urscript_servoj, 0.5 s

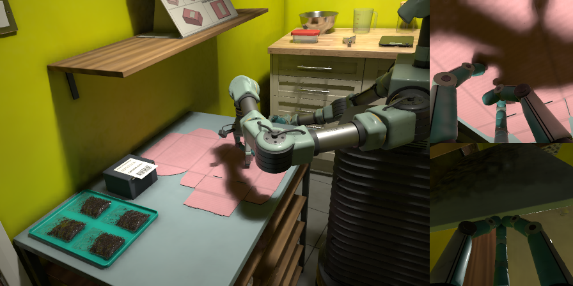R joints 42 25 -42 43 -57 108 -9, 554 -127 746, 4 94 34, -71 -21 67, 3, tips 0 -10 147, 8 5 147, -8 4 147. L joints 84 44 -72 102 -140 132 9, 498 240 817, 0 1 -100, 100 0 0, 46, tips 0 -21 117, 35 -17 146, -29 -17 145. Torso joints 185. Base. Camera 81 1142 1413, 45 -75 -48, -88 -47 -8
servoj([0.7289, 0.4393, -0.7329, 0.7444, -0.9967, 1.8776, -0.1549]) # right
rq_move(250) # right
set_thumb([0.000, -0.010, 0.147]) # right
set_index([0.008, 0.005, 0.147]) # right
set_middle([-0.008, 0.004, 0.147]) # right
servoj([1.4618, 0.7637, -1.2603, 1.7782, -2.4483, 2.2982, 0.1611]) # left
rq_move(172) # left
set_thumb([0.000, -0.021, 0.117]) # left
set_index([0.035, -0.017, 0.146]) # left
set_middle([-0.029, -0.017, 0.145]) # left
set_torso([0.185])
set_base([0.000, 0.000, 0.0000])

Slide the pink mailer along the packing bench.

servoj([0.7259, 0.4475, -0.7650, 0.7647, -0.9638, 1.8747, 0.0844]) # right
set_index([0.007, 0.004, 0.146]) # right
servoj([1.4392, 0.6850, -1.2450, 1.8614, -2.4596, 2.3219, 0.3042]) # left
rq_move(167) # left
set_thumb([0.000, -0.021, 0.115]) # left
set_index([0.033, -0.019, 0.147]) # left
set_middle([-0.034, -0.019, 0.147]) # left
set_base([0.000, 0.000, 0.0002])
